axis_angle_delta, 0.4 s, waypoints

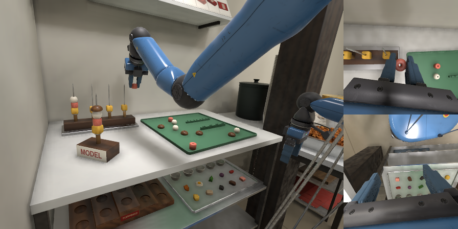R 192 -224 816, 7 0 -100, 0 100 0, 94. L 744 188 1045, 55 -17 -82, -29 -96 0, 24. Camera -2 560 1129, 75 -61 -26, -62 -78 6

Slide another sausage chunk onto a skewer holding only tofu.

right position: 0.0 0.0 0.0
left position: 2.6 3.2 3.5; rotation: -0.01 0.11 0.99 4.1; gripper: 2.0
